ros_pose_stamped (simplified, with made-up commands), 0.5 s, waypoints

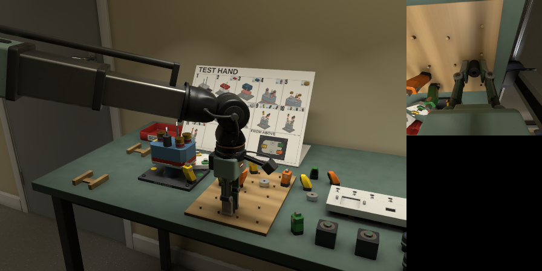R 457 -569 26, 0 -1 -100, -100 -2 0, 22. Base. Camera -176 -850 456, 82 45 -35, 47 -88 -2
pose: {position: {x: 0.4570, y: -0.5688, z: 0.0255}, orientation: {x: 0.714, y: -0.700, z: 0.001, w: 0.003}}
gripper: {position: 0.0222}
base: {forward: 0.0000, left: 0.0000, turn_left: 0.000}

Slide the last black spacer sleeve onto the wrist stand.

pose: {position: {x: 0.4720, y: -0.5443, z: 0.0685}, orientation: {x: 0.717, y: -0.697, z: 0.000, w: 0.003}}
gripper: {position: 0.0002}
base: {forward: 0.0000, left: 0.0001, turn_left: 0.000}
